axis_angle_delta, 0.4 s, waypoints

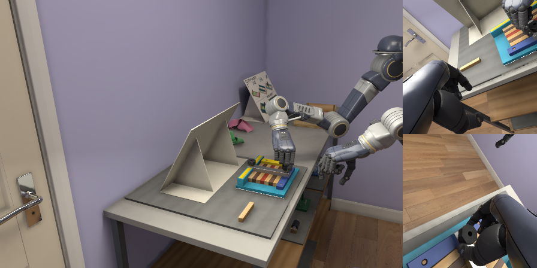R 483 42 81, 0 0 -100, -21 98 0, 18, tips 14 23 124, 15 69 126, 6 43 74, -10 40 66, -21 39 60. L 374 259 146, 17 -3 -99, -98 14 -17, 26, tips 15 -19 124, 15 -75 125, 7 -44 74, -10 -40 66, -22 -39 59. Base. Camera 617 1178 596, 15 -94 -32, -99 -15 -4

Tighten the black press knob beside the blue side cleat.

right position: 0.0 0.0 0.0; rotation: 0.00 0.00 -1.00 51.5; gripper: 0.0; thumb: 0.3 2.7 -0.8; index: 0.3 -2.5 -0.9; middle: 0.0 0.0 -0.4; ring: 0.0 0.0 -0.4; little: 0.1 0.1 -0.4
left position: 0.0 0.0 0.0; rotation: 0.33 -0.14 -0.93 0.5; gripper: 2.7; thumb: 0.0 0.0 0.0; index: 0.0 0.1 0.0; middle: 0.0 0.0 0.0; ring: 0.0 0.0 -0.1; little: 0.0 0.0 -0.1
base: 0.0 0.0 -0.1
